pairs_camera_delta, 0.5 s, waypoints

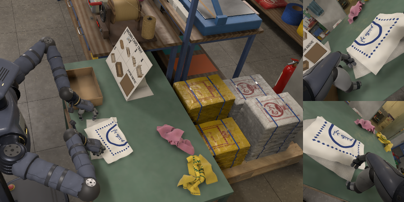R -306 272 1638, -12 68 72, 94 -15 29, 45, tips 15 17 124, 24 77 125, 7 78 125, -10 40 66, -21 39 60. L -367 100 1789, -11 71 70, -97 8 -23, 48, tips 15 -16 124, 24 -78 126, 6 -79 125, -10 -40 67, -21 -39 60. Base. Camera 2270, 11 -69 -72

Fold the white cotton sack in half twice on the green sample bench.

R: position x=-8 y=+20 z=+21 rotation rx=+0.3 ry=+3.6 rz=+0.8 grip=+2 thumb thumb_x=+0 thumb_y=-2 thumb_z=+0 index index_x=+0 index_y=+1 index_z=+0 middle middle_x=+0 middle_y=+1 middle_z=+0 ring ring_x=+0 ring_y=+0 ring_z=-1 little little_x=+0 little_y=+0 little_z=+0 | L: position x=+4 y=+23 z=+21 rotation rx=+0.5 ry=+2.2 rz=-0.6 grip=+1 thumb thumb_x=+0 thumb_y=+0 thumb_z=+0 index index_x=+0 index_y=+0 index_z=+0 middle middle_x=+1 middle_y=-1 middle_z=+0 ring ring_x=+0 ring_y=+0 ring_z=+0 little little_x=+0 little_y=+0 little_z=+0
